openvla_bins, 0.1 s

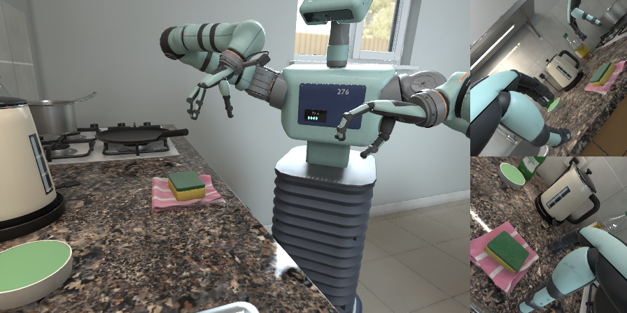R -53 -101 663, -2 96 28, -91 10 -41, 79, tips 12 -6 104, 18 85 106, 3 85 105. L 215 -23 506, -59 78 20, 81 56 19, 46, tips 12 -11 104, 18 -69 105, 3 -69 105. Camera 266, 2 -96 -28

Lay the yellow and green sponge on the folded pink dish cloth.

done
